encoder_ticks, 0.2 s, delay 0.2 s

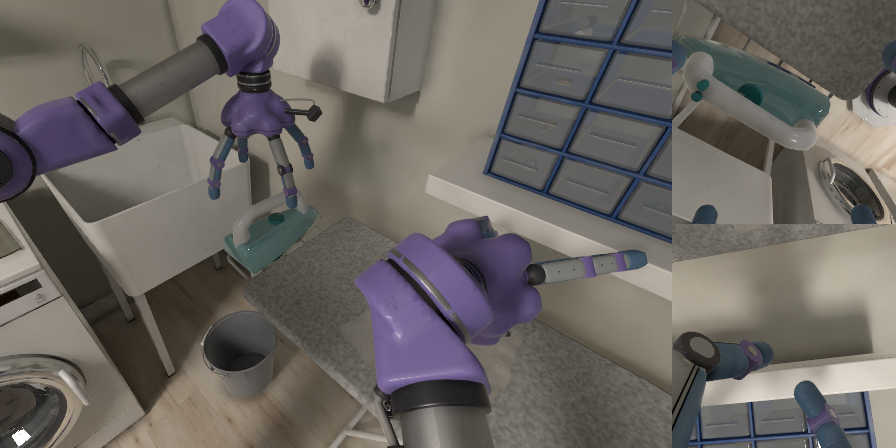R joints 1 68 122 46 -73 36, 652 -503 1122, 83 -25 -50, 55 47 69, 33, tips 0 -26 179, 137 0 165, 0 26 179, -144 0 159. L joints 74 -23 34 49 -141 140, 738 -30 1090, 0 0 -100, -43 -90 0, 195, tips 0 110 179, 110 0 179, 0 -110 179, -110 0 179. Camera 244 -458 1463, 70 36 -61, 48 -88 3
2064,2823,3432,2575,1222,2462,33,0,-26,179,137,0,165,0,26,179,-144,0,159,2893,1781,2436,2600,441,3643,195,0,110,179,110,0,179,0,-110,179,-110,0,179

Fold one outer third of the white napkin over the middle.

2130,2751,3430,2811,827,2472,34,0,-26,179,146,0,158,0,27,179,-146,0,157,2894,1781,2433,2598,444,3641,195,0,110,179,110,0,179,0,-110,179,-110,0,179
